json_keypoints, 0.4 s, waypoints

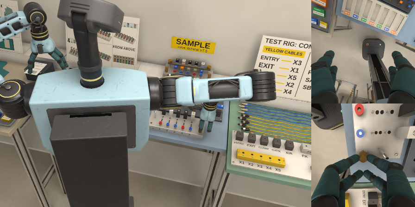R 257 -455 51, 0 0 -100, 94 -35 0, 13, tips 18 -14 131, 19 15 131, -19 8 128, -19 -8 128. L 362 203 341, 0 0 -100, 0 -100 0, 112, tips 19 66 131, 19 -66 131, -19 -66 131, -19 66 131. Base. Camera -620 -89 992, 75 -11 -66, -11 -99 4
{"right": {"points": [257.4, -454.3, 171.3, 242.1, -449.0, 51.3, 272.6, -460.5, 51.3], "thumb": [18.4, -14.1, 131.0], "index": [18.6, 14.7, 130.7], "middle": [-18.6, 7.8, 128.1], "ring": [-18.6, -7.6, 128.1]}, "left": {"points": [361.8, 202.9, 461.2, 361.7, 137.2, 341.1, 361.7, 268.9, 341.3], "thumb": [18.6, 66.1, 131.0], "index": [18.6, -66.1, 131.0], "middle": [-18.6, -66.1, 131.0], "ring": [-18.6, 66.1, 131.0]}, "base": [0.0, 0.0, 0.000]}

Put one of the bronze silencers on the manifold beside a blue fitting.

{"right": {"points": [254.1, -452.2, 170.5, 245.7, -446.5, 50.5, 262.0, -458.1, 50.5], "thumb": [18.4, -10.1, 129.1], "index": [18.6, 7.4, 128.1], "middle": [-18.6, 7.3, 128.0], "ring": [-18.6, -7.1, 128.0]}, "left": {"points": [361.9, 203.1, 461.1, 361.9, 137.4, 341.0, 361.8, 269.1, 341.1]}}
